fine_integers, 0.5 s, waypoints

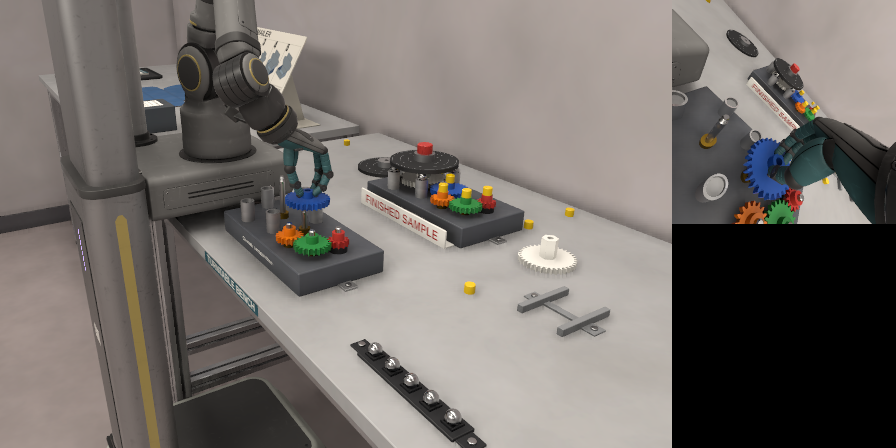R 105 -279 118, 0 0 -100, 100 -4 0, 12, tips 12 28 104, 18 53 105, 4 51 105. Base. Camera -338 -1098 457, 48 78 -40, 85 -52 0
10455,-27921,11796,22655,21743,56,1185,1249,2757,10416,1768,5300,10496,361,5104,10502,0,0,0

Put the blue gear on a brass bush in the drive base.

10017,-27839,10948,22674,21761,-3,20,1379,4021,10019,1701,4439,10217,340,4625,10304,7,0,0
